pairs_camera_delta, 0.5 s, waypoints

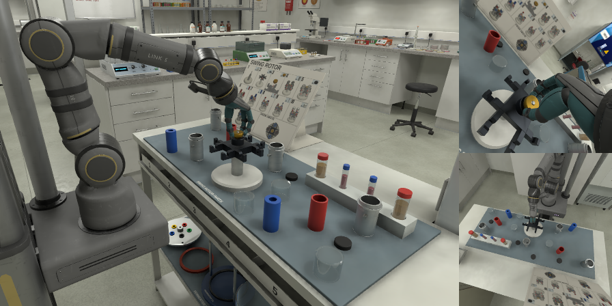R 22 -57 860, -1 91 41, 78 -25 57, 24, tips 13 21 104, 18 57 105, 4 58 104. Base. Camera 462, 1 -91 -42

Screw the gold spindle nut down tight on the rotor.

position x=+1 y=-1 z=+0 rotation rx=+0.0 ry=+10.5 rz=+4.7 grip=-15 thumb thumb_x=+2 thumb_y=+28 thumb_z=-11 index index_x=-1 index_y=-18 index_z=-7 middle middle_x=+0 middle_y=-10 middle_z=-3 | base forward=+0 left=+0 turn_left=+0.0
